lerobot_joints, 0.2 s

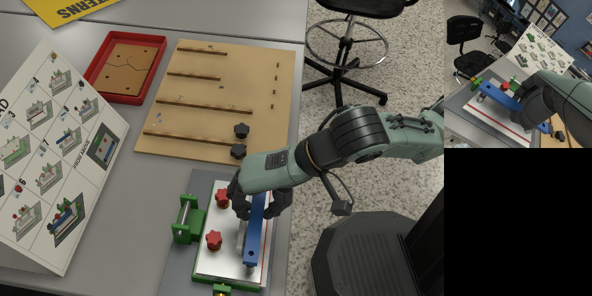R joints -28 11 112 -24 -90 33, 586 192 1036, 5 -1 -100, 98 -21 5, 20, tips 20 37 148, 31 76 150, 8 76 149, -13 52 68. Torso joints 784. Base. Camera 669 587 1705, -2 -64 -77, -100 4 0
{"j1.pos": -28.4, "j2.pos": 10.9, "j3.pos": 111.9, "j4.pos": -24.3, "j5.pos": -90.5, "j6.pos": 33.3, "grip.pos": 17, "thumb_x.pos": 19.6, "thumb_y.pos": 36.9, "thumb_z.pos": 148.2, "index_x.pos": 30.8, "index_y.pos": 75.8, "index_z.pos": 149.9, "middle_x.pos": 8.0, "middle_y.pos": 76.0, "middle_z.pos": 149.3, "ring_x.pos": -13.4, "ring_y.pos": 52.0, "ring_z.pos": 67.7, "t1.pos": 784.0, "forward.pos": 0.0, "left.pos": 0.0, "turn_left.pos": 0.0}

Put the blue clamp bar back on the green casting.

{"j1.pos": -28.3, "j2.pos": 10.4, "j3.pos": 111.4, "j4.pos": -24.3, "j5.pos": -89.5, "j6.pos": 33.7, "grip.pos": 5, "thumb_x.pos": 22.6, "thumb_y.pos": 65.0, "thumb_z.pos": 137.7, "index_x.pos": 28.9, "index_y.pos": 61.6, "index_z.pos": 145.3, "middle_x.pos": 7.2, "middle_y.pos": 62.2, "middle_z.pos": 143.5, "ring_x.pos": -13.3, "ring_y.pos": 52.1, "ring_z.pos": 67.7, "t1.pos": 784.0, "forward.pos": 0.0, "left.pos": 0.0, "turn_left.pos": 0.0}
